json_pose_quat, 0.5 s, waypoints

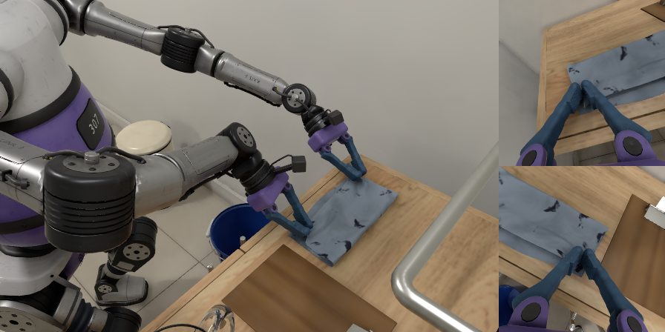R 610 -241 829, 62 -32 -72, -46 -89 0, 0. L 747 -93 832, 55 -67 -50, -77 -63 0, 1. Camera 519 -758 1429, -1 76 -65, 100 -2 -4
{"right": {"position": [0.610, -0.241, 0.829], "rotation": [0.088, 0.900, -0.223, 0.363], "gripper": 0.000}, "left": {"position": [0.747, -0.093, 0.832], "rotation": [0.215, 0.783, -0.370, 0.452], "gripper": 0.001}}

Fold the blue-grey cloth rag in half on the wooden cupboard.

{"right": {"position": [0.611, -0.237, 0.829], "rotation": [0.088, 0.901, -0.223, 0.363], "gripper": 0.025}, "left": {"position": [0.749, -0.087, 0.831], "rotation": [0.214, 0.783, -0.370, 0.453], "gripper": 0.023}}
